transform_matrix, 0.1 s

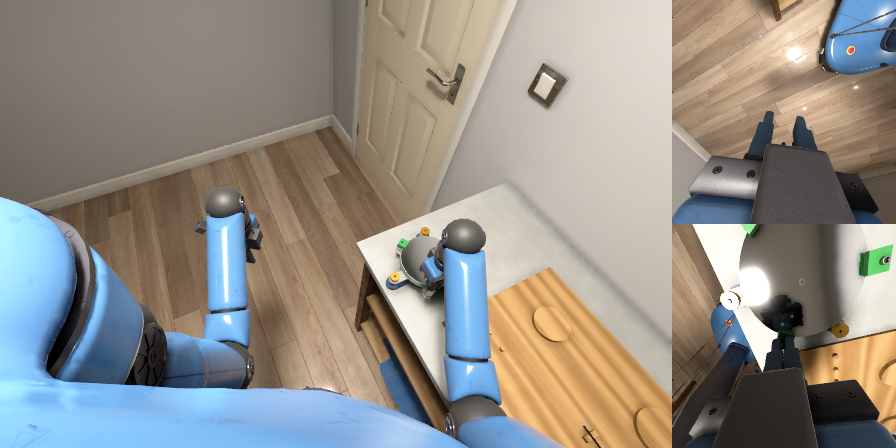R 480 -112 101, 1 0 -100, 63 -78 0, 6. L 420 364 98, 4 -2 -100, -99 -10 -4, 30. Base. Camera 98 22 852, 53 17 -83, 31 -95 0
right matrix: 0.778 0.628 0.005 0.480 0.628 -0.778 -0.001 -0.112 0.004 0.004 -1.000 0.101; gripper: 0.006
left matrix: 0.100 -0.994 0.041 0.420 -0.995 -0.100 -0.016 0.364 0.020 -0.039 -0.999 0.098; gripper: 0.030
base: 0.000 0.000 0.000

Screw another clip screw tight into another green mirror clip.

right matrix: 0.778 0.628 0.006 0.480 0.628 -0.778 -0.001 -0.112 0.005 0.004 -1.000 0.097; gripper: 0.000
left matrix: 0.100 -0.994 0.041 0.420 -0.995 -0.101 -0.016 0.364 0.020 -0.039 -0.999 0.098
